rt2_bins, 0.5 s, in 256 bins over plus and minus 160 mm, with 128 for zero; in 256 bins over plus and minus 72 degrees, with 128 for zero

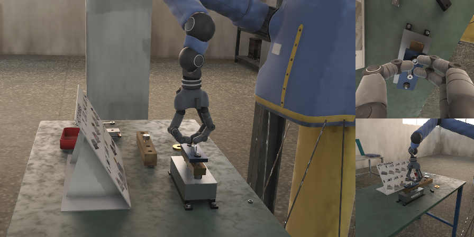R 618 194 144, -7 0 -100, -100 -3 7, 3, tips 0 -14 158, 15 14 161, -15 8 159. Base. Camera 1184 1355 604, -39 -88 -29, -92 39 5

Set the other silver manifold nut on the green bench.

0 125 127 134 127 128 182 255 128 128 128 128 128 128 128 128 128 128 128 128
